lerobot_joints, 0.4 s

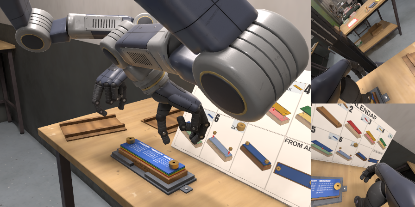R joints 51 43 -126 111 -2 -96 110, 357 -133 144, 1 0 -100, 86 -51 1, 44, tips 15 17 124, 23 77 126, 6 76 126, -10 40 66, -22 39 60. L joints 29 40 -74 74 63 -115 -135, 352 131 140, 1 0 -100, 100 1 1, 44, tips 16 -17 124, 23 -76 125, 7 -76 125, -10 -40 66, -21 -39 59. Torso joints 838. Base. Camera -85 -575 441, 61 72 -33, 76 -65 -1
{"right_j1.pos": 51.1, "right_j2.pos": 42.8, "right_j3.pos": -125.6, "right_j4.pos": 111.0, "right_j5.pos": -1.6, "right_j6.pos": -96.3, "right_j7.pos": 109.6, "right_grip.pos": 46, "right_thumb_x.pos": 15.0, "right_thumb_y.pos": 17.0, "right_thumb_z.pos": 123.8, "right_index_x.pos": 23.3, "right_index_y.pos": 76.5, "right_index_z.pos": 125.8, "right_middle_x.pos": 6.1, "right_middle_y.pos": 76.3, "right_middle_z.pos": 125.6, "right_ring_x.pos": -10.1, "right_ring_y.pos": 40.3, "right_ring_z.pos": 65.9, "right_little_x.pos": -21.6, "right_little_y.pos": 38.6, "right_little_z.pos": 60.0, "left_j1.pos": 28.6, "left_j2.pos": 39.8, "left_j3.pos": -73.9, "left_j4.pos": 74.4, "left_j5.pos": 62.7, "left_j6.pos": -115.2, "left_j7.pos": -135.3, "left_grip.pos": 46, "left_thumb_x.pos": 15.5, "left_thumb_y.pos": -17.3, "left_thumb_z.pos": 124.2, "left_index_x.pos": 23.4, "left_index_y.pos": -76.0, "left_index_z.pos": 124.9, "left_middle_x.pos": 6.6, "left_middle_y.pos": -76.3, "left_middle_z.pos": 124.8, "left_ring_x.pos": -9.9, "left_ring_y.pos": -39.9, "left_ring_z.pos": 66.2, "left_little_x.pos": -21.4, "left_little_y.pos": -38.7, "left_little_z.pos": 59.4, "t1.pos": 838.3, "forward.pos": 0.0, "left.pos": 0.0, "turn_left.pos": 0.0}

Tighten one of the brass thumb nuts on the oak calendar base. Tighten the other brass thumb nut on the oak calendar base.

{"right_j1.pos": 57.1, "right_j2.pos": 47.4, "right_j3.pos": -129.6, "right_j4.pos": 118.2, "right_j5.pos": -0.2, "right_j6.pos": -97.6, "right_j7.pos": 109.7, "right_grip.pos": 46, "right_thumb_x.pos": 15.2, "right_thumb_y.pos": 17.0, "right_thumb_z.pos": 123.8, "right_index_x.pos": 23.3, "right_index_y.pos": 76.4, "right_index_z.pos": 125.8, "right_middle_x.pos": 6.1, "right_middle_y.pos": 76.4, "right_middle_z.pos": 125.6, "right_ring_x.pos": -10.2, "right_ring_y.pos": 40.3, "right_ring_z.pos": 65.9, "right_little_x.pos": -21.3, "right_little_y.pos": 38.6, "right_little_z.pos": 60.0, "left_j1.pos": 37.9, "left_j2.pos": 44.8, "left_j3.pos": -83.5, "left_j4.pos": 81.7, "left_j5.pos": 70.8, "left_j6.pos": -115.0, "left_j7.pos": -132.4, "left_grip.pos": 46, "left_thumb_x.pos": 15.4, "left_thumb_y.pos": -17.4, "left_thumb_z.pos": 124.2, "left_index_x.pos": 23.4, "left_index_y.pos": -76.0, "left_index_z.pos": 124.8, "left_middle_x.pos": 6.4, "left_middle_y.pos": -76.8, "left_middle_z.pos": 124.8, "left_ring_x.pos": -9.9, "left_ring_y.pos": -40.1, "left_ring_z.pos": 65.6, "left_little_x.pos": -21.1, "left_little_y.pos": -38.6, "left_little_z.pos": 59.3, "t1.pos": 838.8, "forward.pos": 0.0, "left.pos": 0.0, "turn_left.pos": 0.0}
